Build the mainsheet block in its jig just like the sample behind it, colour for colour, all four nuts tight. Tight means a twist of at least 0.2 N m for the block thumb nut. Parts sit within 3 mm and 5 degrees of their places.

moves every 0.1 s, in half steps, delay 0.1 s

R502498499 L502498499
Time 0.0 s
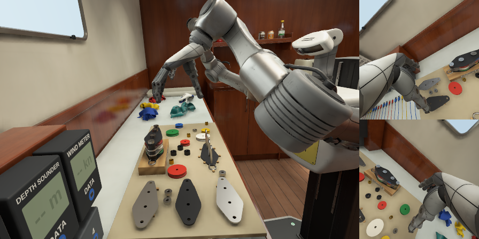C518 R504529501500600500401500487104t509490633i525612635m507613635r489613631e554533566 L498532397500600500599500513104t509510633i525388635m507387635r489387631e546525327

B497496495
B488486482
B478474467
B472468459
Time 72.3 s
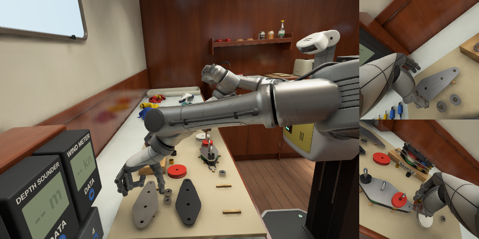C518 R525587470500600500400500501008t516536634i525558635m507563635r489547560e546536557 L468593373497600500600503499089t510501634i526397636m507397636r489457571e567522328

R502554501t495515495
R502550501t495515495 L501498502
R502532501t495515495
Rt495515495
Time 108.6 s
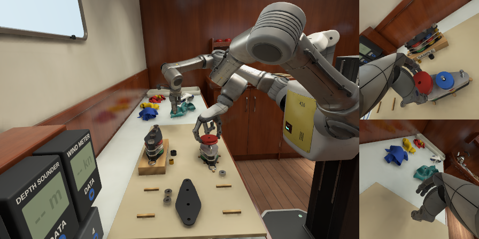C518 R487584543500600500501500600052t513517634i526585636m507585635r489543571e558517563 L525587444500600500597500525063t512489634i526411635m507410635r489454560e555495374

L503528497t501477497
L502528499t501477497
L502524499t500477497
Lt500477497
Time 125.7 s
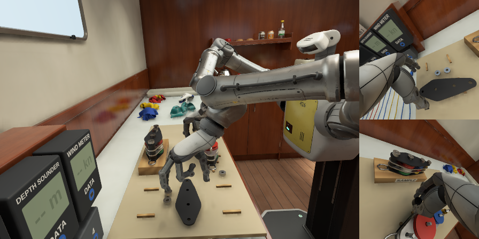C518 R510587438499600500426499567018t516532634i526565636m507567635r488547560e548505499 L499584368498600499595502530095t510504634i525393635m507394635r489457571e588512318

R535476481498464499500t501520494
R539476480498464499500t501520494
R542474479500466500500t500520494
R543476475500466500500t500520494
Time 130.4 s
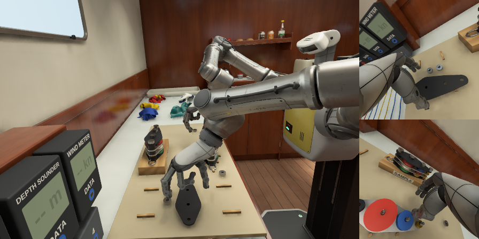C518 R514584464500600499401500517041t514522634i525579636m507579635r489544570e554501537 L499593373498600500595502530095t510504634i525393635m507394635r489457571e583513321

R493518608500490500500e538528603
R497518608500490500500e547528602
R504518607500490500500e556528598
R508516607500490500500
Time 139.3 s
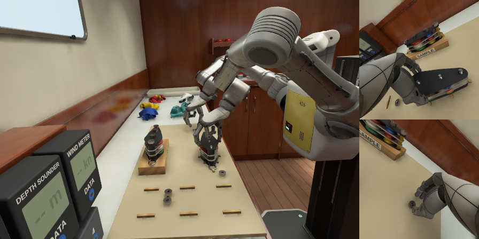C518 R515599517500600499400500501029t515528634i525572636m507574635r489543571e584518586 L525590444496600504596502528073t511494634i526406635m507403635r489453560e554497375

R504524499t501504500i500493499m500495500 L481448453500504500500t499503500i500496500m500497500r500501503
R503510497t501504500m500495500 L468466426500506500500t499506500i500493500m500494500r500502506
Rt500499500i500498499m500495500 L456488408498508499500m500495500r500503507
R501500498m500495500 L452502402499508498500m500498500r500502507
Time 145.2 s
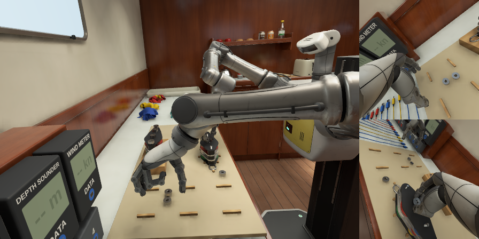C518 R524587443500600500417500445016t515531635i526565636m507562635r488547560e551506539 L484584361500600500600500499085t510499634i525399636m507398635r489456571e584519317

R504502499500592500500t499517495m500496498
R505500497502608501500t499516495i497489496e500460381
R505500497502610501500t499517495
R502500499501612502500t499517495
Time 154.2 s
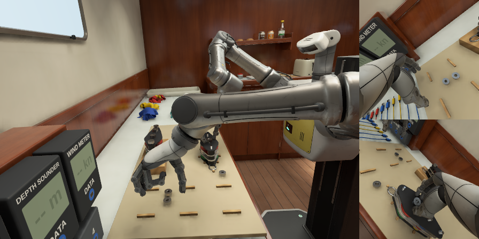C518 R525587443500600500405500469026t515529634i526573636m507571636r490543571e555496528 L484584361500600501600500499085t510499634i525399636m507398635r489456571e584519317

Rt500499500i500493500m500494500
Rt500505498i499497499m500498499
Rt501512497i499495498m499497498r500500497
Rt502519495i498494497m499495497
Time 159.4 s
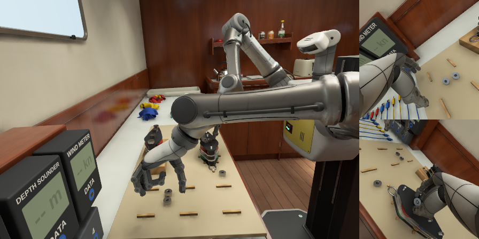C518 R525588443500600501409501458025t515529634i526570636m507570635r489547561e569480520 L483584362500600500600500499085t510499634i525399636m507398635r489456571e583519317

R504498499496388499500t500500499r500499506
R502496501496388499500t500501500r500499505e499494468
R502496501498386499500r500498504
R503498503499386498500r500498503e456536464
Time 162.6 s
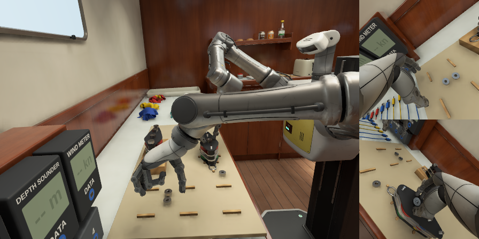C518 R525588443500600500405500469031t515527634i525574636m507574635r489543571e555497528 L484584361500600501600500499085t510499634i525399636m507398635r489456571e584519317

hold
R501500502t500503500i500496500m500497500
Rt501506500i500492500m500493500
R504500501t501509500i500494500m500490500
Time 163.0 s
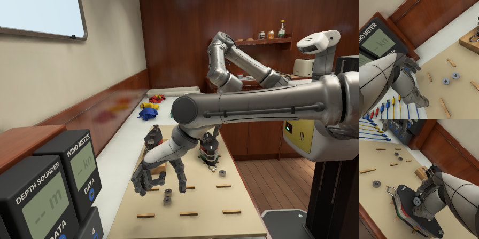C518 R525588443500600500405500469030t515528634i525573636m507574635r489543571e555497529 L484584361500600500600500499085t510499634i525399636m507398635r489456571e584519317

R504500501t501504500i500494500m500495500
Rt500498500i500498500m500495500
Rt500505499i500495499m500498499
Rt501512497i499494498m500496498r500500497
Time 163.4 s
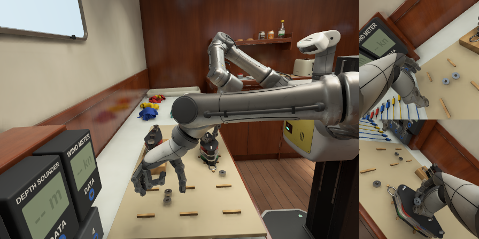C518 R525588443500600500405500469020t515530635i526567636m507566636r489543571e555497529 L484584361500600501600500499085t510499634i525399636m507398635r489456571e584519317

Rt502518495i499492497m500494497
Rt502517495r500500497
R501498502500508500500t502517495i498491497m500493497r500500497
R502498501501546498500t502517495r500500497e501482446
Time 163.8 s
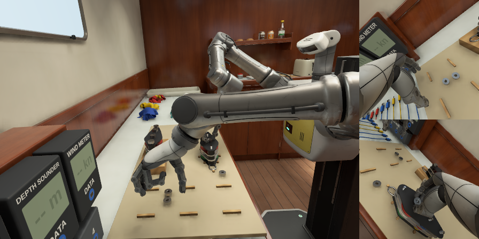C518 R525588443500600500405500469017t516533634i526566636m507565635r489543568e555497529 L484584361500600500600500499085t510499634i525399636m507398635r489456571e584519317

R502498501500588500500t502517495r500500497
R502498501502608501500t502517495r500501497
R502498501502612501500t502517495r500501497e500496387
R501498502502612501500t502517495r500501497
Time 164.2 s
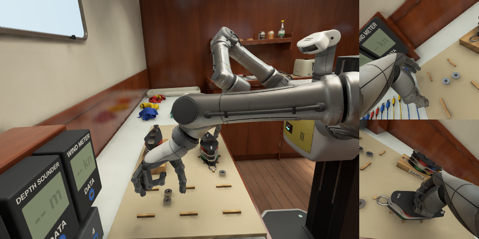C518 R525588443501600499405501532017t516533634i525566635m507565635r489544564e555493513 L484584361500600501600500499085t510499634i525399636m507398635r489456571e584519317

R501498502502614501500t502517495
R499500502502612501500t502517495r500501498e489530424
R499500502502612501500t502517495
R501498502500612500500t502517495r500502499
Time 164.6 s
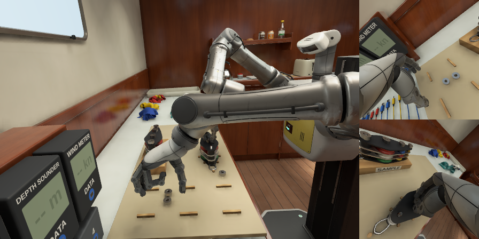C518 R525588443500600500459500591017t516532634i525566635m507565635r489545561e555496494 L484584361500600500600500499085t510499634i525399636m507398635r489456571e583519317

R501500502500614500500t502517495
R501500502500614500500t502517495e472546488
R501500504500614500500t502517495
R501500504500612500500t502517495
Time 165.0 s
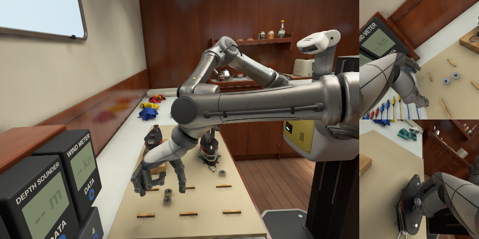C518 R525588443499600500541500591017t516532634i525566635m507565635r489547561e550504489 L484584361500600500600500499085t510499634i525399636m507398635r489456571e583519317

R501500504498612499500t502517495e475530536
R501500504498612499500t502517495
R501498504498612499500t502517495
R501500504498614499500t502517495i499492498e494498577
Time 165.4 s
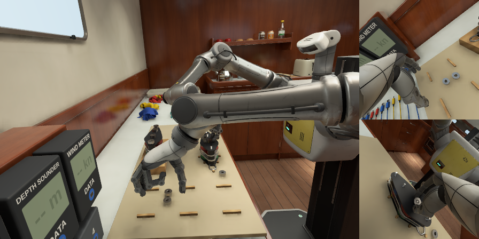C518 R525588443499600501595500531017t516532634i525566635m507565635r489547561e545509496 L484584361500600501600500499085t510499634i525399636m507398635r489456571e584519317

R501500504498614499500t502517495
R501498504498612499500t502517495
R501498504496612501500t502517495e523470590
R501500504496614501500t502518495
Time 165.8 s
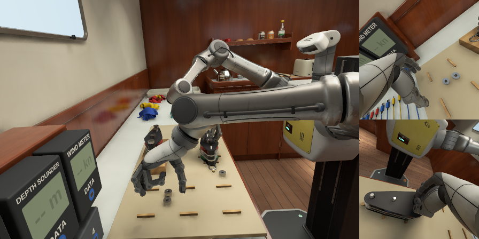C518 R525588443500600502587501451017t516532634i526565636m507565635r489547561e546506513 L484584361500600501600500499085t510499634i525399636m507398635r489456571e584519317

R501498504498614501500t502518495
R501498504498614501500t502517495
R503500503498614501500t502517495
R503498503498614501500t502517495
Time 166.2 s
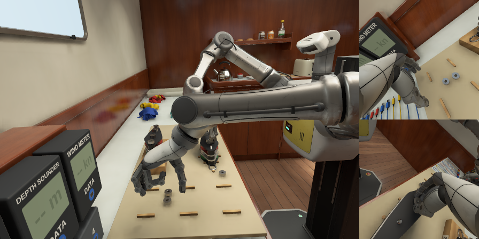C518 R525588443501600501521501402017t516533634i526566636m507565635r489547561e555497529 L484584361500600501600500499085t510499634i525399636m507398635r489456571e584519317

R503498503498612501500t502517495
R503498503499612502500t502517495
R504498501501612502500t502517495
R502498501501612502500t502517495
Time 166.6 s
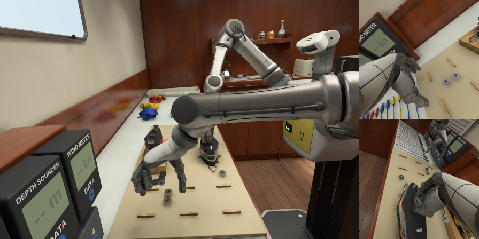C518 R525588443502600500443501418017t516533634i526565636m507565635r489547561e567483526 L484584361500600500600500499085t510499634i525399636m507398635r489456571e584519317

R502498501501614504500t502517495e558450373
R499498502501614504500t502517495e546472380
R501500504503606503500t502518495m499495498e528492398
R505500504504568501500t502518495e511502436
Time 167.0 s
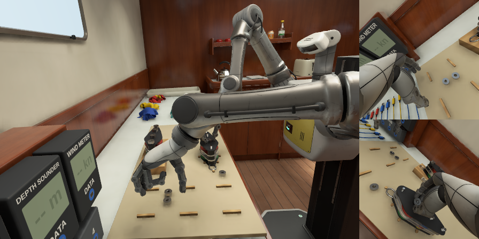C518 R525588443501600498401501487017t515531635i526564636m507564635r489547561e579472503 L484584361500600501600500499085t510499634i525399636m507398635r489456571e583519317

Rt502518494
Rt502518495m500494498
Rt502518495
Rt502516495m500495498
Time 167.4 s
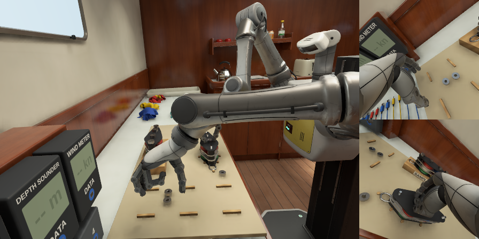C518 R525588443500600499400501507016t516533634i526565636m506565635r489547561e581472495 L484584361500600500600500499085t510499634i525399636m507398635r489456571e583519317

R501498502502500501500t501507498i499496499m500497499e494504498
R501496502t500499500i500499500m500500499e488506505
Ri500501500e488506507
Rt500499500m500501500
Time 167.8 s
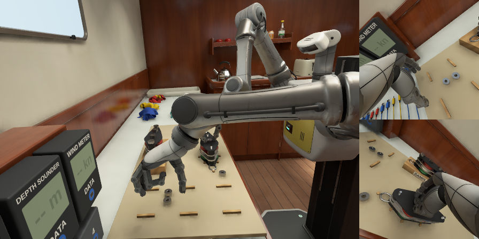C518 R525588443500600500400500507019t515531634i526566636m506566635r489547561e580472496 L484584361500600501600500499085t510499634i525399636m507398635r489456571e583519317

R502498501500468500500i500501499m500501500e454524570
R502498501500424500500t500499499i500502499m500502500e425548639
R498500506498396499500t499495500i500506500m500506500r500499502
R501498504498388499500t499495500i500508500m500508500r500498505e457548623
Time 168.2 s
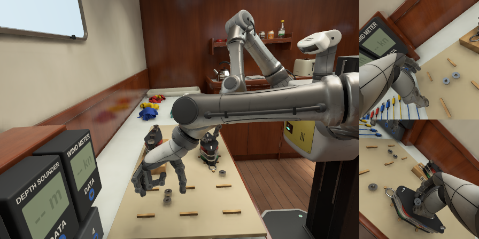C518 R525588443500600501404501471022t515530634i526568635m506568635r489547561e572477510 L484584361500600501600500499085t510499634i525399636m507398635r489456571e583519317

R504498501498388499500i500505500m500506500r500497507
R504498499498388499500t500499500m500502500r500498507
R502498501496388499500t500501500r500499505e492506491
R501496502496388499500r500500503
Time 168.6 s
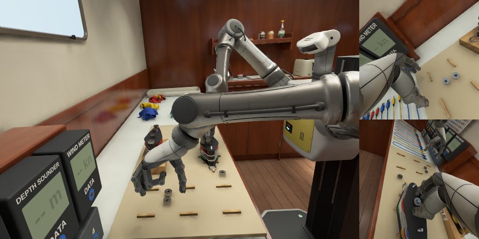C518 R525588442499600501456500410033t514526634i526574635m506575635r489543568e567483527 L484584361500600501600500499085t510499634i525399636m507398635r489456571e584519317

R503498505499388498500r500500502e463528464
R503500503499388498500t500501500e436560483
R503502505501388498500e420588497
R500502508503388497500e421596485
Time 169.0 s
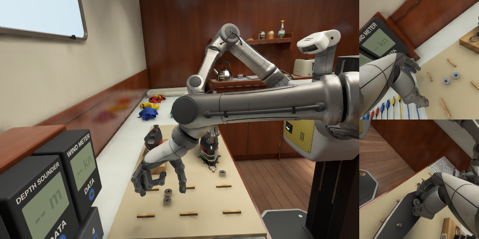C518 R525588442499600499537500407031t515527634i526574635m506574635r489543571e560488522 L484584361500600500600500499085t510499634i525399636m507398635r489456571e584519317

R500500508503390497500e438578450
R503500505502390499500e452558421
R504498501502388499500
R504498501502388499500
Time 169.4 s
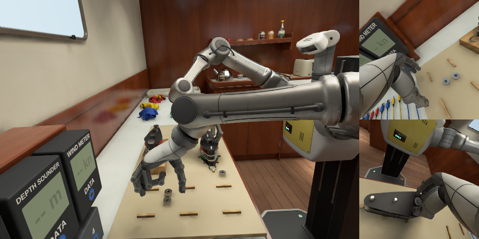C518 R525588443499600499593501464031t515527634i526574635m506574635r489543571e548504515 L484584361500600500600500499085t510499634i525399636m507398635r489456571e584519317

R502500501502388499500e489528405
R501500502502388499500
R504498501504388501500
R504498501504388501500e524486428
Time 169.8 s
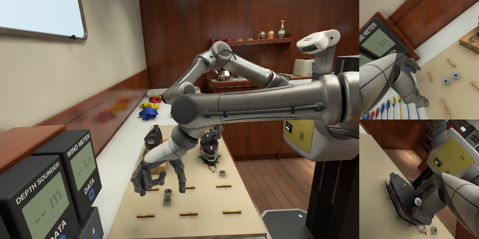C518 R525588443500600498590500544031t515527634i526574635m506574635r489543571e545509498 L484584361500600501600500499085t510499634i525399636m507398635r489456571e584519317

R504498501504388501500
R503496503502390501500e530468461
R501496502502388501500
R501496502501388502500
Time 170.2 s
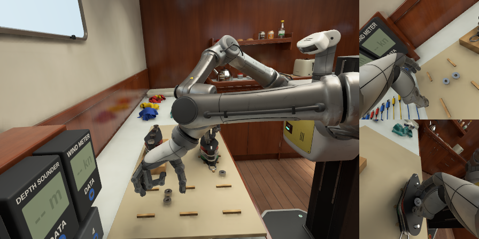C518 R525588443501600499529501596031t515527634i526574635m506574635r489543571e551503488 L484584361500600501600500499085t510499634i525399636m507398635r489456571e584519317

R501498502501388502500
R502498501501388502500
R502496501501388502500
R502496501500388500500
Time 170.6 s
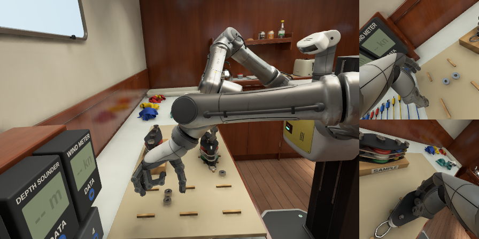C518 R525588443500600500449500586031t515527634i526574635m506574635r489543571e556495492 L484584361500600501600500499085t510499634i525399636m507398635r489456571e583519317

R502496501500388500500
R501496502499388502500e499492594
R503498503499388502500
R504498501498388499500e492520617
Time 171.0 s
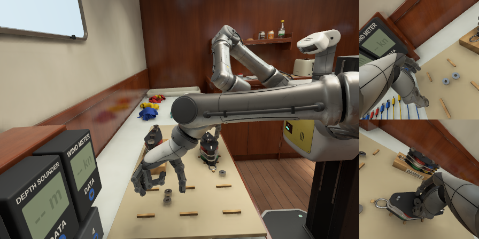C518 R525588443500600501402500520031t515527634i526574635m506574635r489543571e556492508 L484584361500600501600500499085t510499634i525399636m507398635r489456571e583519317

R504498501498388499500
R503498503498388499500
R503498503498394499500
R501498502496404501500
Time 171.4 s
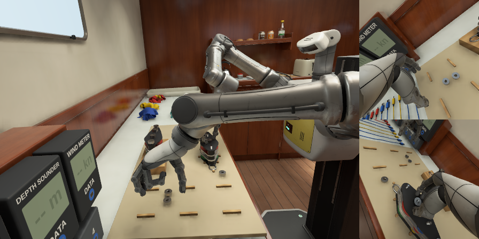C518 R525588443500600502418502442031t515527634i526574635m506574635r489543571e554499533 L484584361500600501600500499085t510499634i525399636m507398635r489456571e583519317

R499498502496420501500e468610578
R497498503496454501500
hold
hold
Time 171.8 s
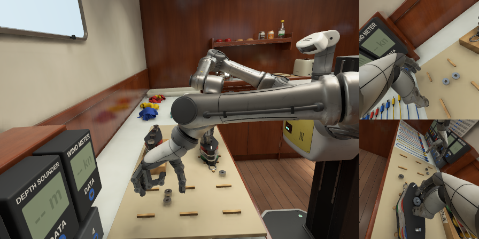C518 R524588443499600500453500412031t515527634i526574635m506574635r489543571e550516548 L483584361500600500600500499085t510499634i525399636m507398635r489456571e584519317

hold
hold
R501500502t500503500i500498500m500498500
R504502501501500498500t501506500i500494500m500494500
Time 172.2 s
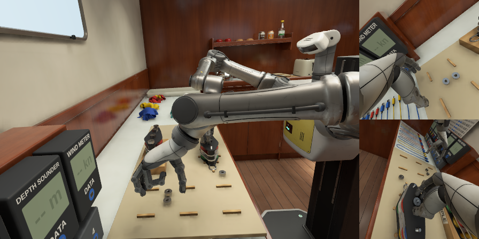C518 R525588443499600500453500412031t515527634i526574635m506574635r489543571e549517548 L484584361500600501600500499085t510499634i525399636m507398635r489456571e584519317

Rt501509500i500491500m500491500
Rt501505500i500495500
Rt500499500i499495500m500495500
R501498502t500504499i499498500m500499500
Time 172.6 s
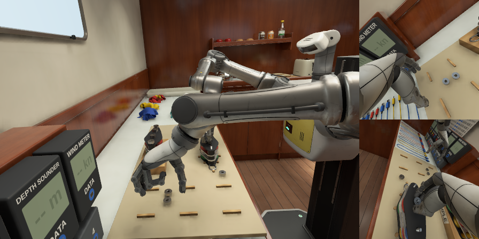C518 R525588443500600500453500412019t515531635i526567636m506566636r489543571e549517548 L484584361500600501600500499085t510499634i525399636m507398635r489456571e584519317

Rt501511497i499495498m500497498r500500498
Rt502517495i499493497m500495497r500500497
Rt502518495i499492497m500494497r500500497
R502498501500506500500t501517495r500500497
R502498501500536500500t501516496r500500497
R504498501500570500500t501516495r500500497
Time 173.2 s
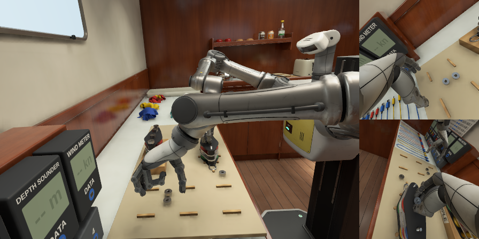C518 R525588443500600500451500413016t516533634i526566635m507566635r489543568e549516548 L484584361500600500600500499085t510499634i525399636m507398635r489456571e584519317

R504498501499590502500t501516495r500501497
R502498501501598502500t501516495r500501497
R500498500501606502500t501516495r500501497
R500498500502610501500t501516495r500501497e503460378
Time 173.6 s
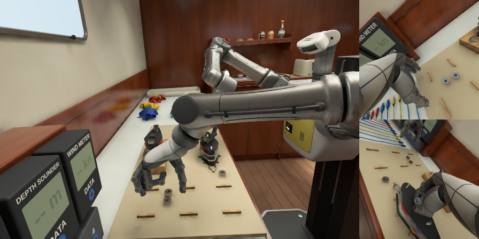C518 R525588443501600499410501456016t516534634i526566635m507566635r489544564e553501534 L484584361500600501600500499085t510499634i525399636m507398635r489456571e584519317

R500498500502612501500t501516495
R499498502504612501500t501517495r500501499
R501498502504610501500t501517495r500502499e499502391
R501498502504610501500t501517495
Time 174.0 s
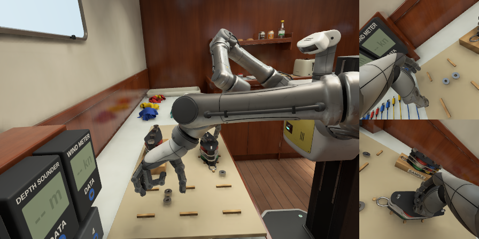C518 R525588443500600499407501536017t516532634i526565635m507565635r489545561e554495510 L484584361500600501600500499085t510499634i525399636m507398635r489456571e583519317

R501498502502612501500t501517495
R501498502501612498500t501517495
R501498502501612498500t501517495e481540451
R501500502501610498500t501517495
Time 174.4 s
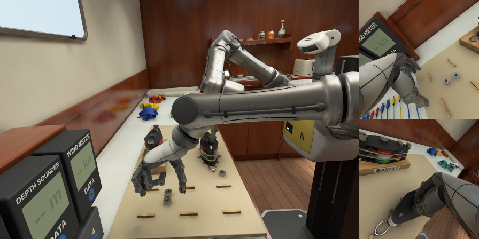C518 R525588443500600499463500593017t516533634i526565635m507565635r489547560e552499494 L484584361500600501600500499085t510499634i525399636m507398635r489456571e583519317

R501498502501610498500t501517495
R501498504501612498500t501517495
R501498504500612500500t501518495e475540513
R501498502498612499500t501518495
